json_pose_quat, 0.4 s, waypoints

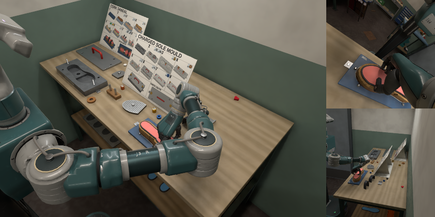R 465 -142 61, -1 -4 -100, -100 2 1, 19, tips 17 23 107, 17 71 109, 6 44 74, -10 40 66, -21 39 60. Base. Camera 46 -519 772, 52 52 -68, 70 -71 -1
{"arm": {"position": [0.465, -0.142, 0.061], "rotation": [0.017, 0.699, -0.715, 0.010], "gripper": 0.019, "thumb": [0.017, 0.023, 0.107], "index": [0.017, 0.071, 0.109], "middle": [0.006, 0.044, 0.074], "ring": [-0.010, 0.040, 0.066], "little": [-0.021, 0.039, 0.060]}, "base": [0.000, 0.000, 0.000]}

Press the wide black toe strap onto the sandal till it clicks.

{"arm": {"position": [0.465, -0.141, 0.073], "thumb": [0.018, 0.023, 0.107], "index": [0.017, 0.071, 0.108], "middle": [0.006, 0.043, 0.074], "little": [-0.021, 0.040, 0.060]}}
